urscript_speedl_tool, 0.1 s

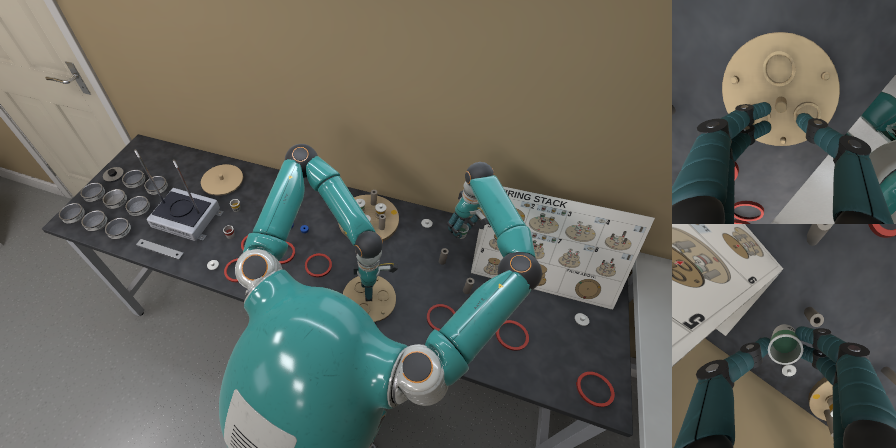R 349 1060 811, 0 100 0, -88 0 -48, 26, tips 0 -22 145, 12 20 147, -12 21 147. L 44 1134 644, 0 100 -1, 0 -1 -100, 27, tips 0 23 146, 12 -22 147, -12 -22 146. Base. Camera 1200, -4 78 62, 100 5 0

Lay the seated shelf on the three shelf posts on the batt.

speedl(in_tool([0.000, 0.000, 0.000, 0.00, 0.00, 0.00]), a=5) # right
rq_move(233) # right
set_thumb([0.000, 0.000, 0.000]) # right
set_index([0.000, 0.000, 0.000]) # right
set_middle([0.000, 0.000, 0.000]) # right
speedl(in_tool([0.016, -0.011, 0.070, 0.00, 0.00, 0.00]), a=5) # left
rq_move(204) # left
set_thumb([0.000, -0.021, -0.010]) # left
set_index([0.000, 0.020, -0.010]) # left
set_middle([0.000, 0.000, 0.000]) # left
set_base([0.000, 0.000, 0.00])
